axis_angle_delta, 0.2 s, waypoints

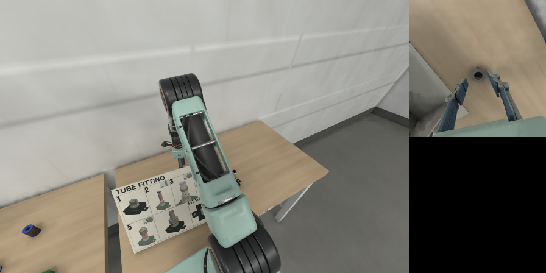R 551 -35 67, -1 0 -100, 92 -38 -1, 59. Base. Camera -5 97 788, 67 -34 -66, -45 -89 0

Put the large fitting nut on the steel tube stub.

position: 0.0 0.0 -0.2; rotation: 0.59 -0.80 0.14 0.2
base: 0.0 0.0 0.0
